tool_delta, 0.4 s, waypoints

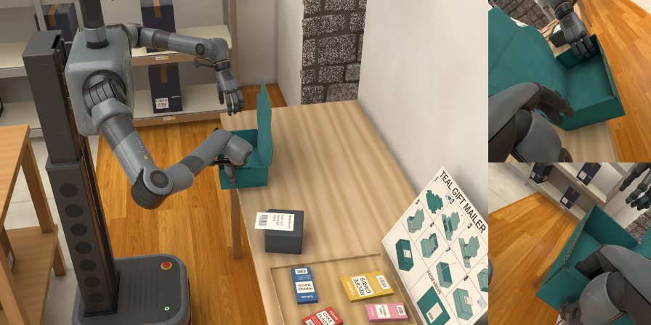R -76 1184 1579, -1 100 0, -12 0 99, 4, tips 17 40 121, 25 60 124, 6 60 124, -14 62 120. L -96 1079 1912, 0 100 1, -47 -1 88, 72, tips 17 -2 124, 28 -91 125, 6 -91 125, -17 -91 121. Base. Camera 2021, -2 57 82, 100 3 0

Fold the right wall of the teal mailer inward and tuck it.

R500500500500500500496t503520491i499483493m500491496r500498500 L500500500t500500500i500500500m500500500r500500500 B500500500
